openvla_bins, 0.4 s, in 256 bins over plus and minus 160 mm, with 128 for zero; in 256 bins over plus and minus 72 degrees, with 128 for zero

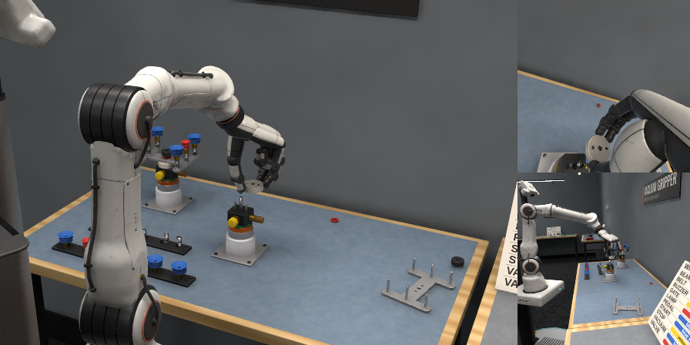R -13 21 1738, -1 91 41, 80 -24 55, 42, tips 22 33 177, 33 97 178, 9 97 178, -15 61 80, -31 59 72. Camera 917, 1 -91 -41

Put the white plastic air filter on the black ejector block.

111 134 127 128 128 128 52 128 128 128 128 128 128 128 128 128 128 128 128 128 128 128
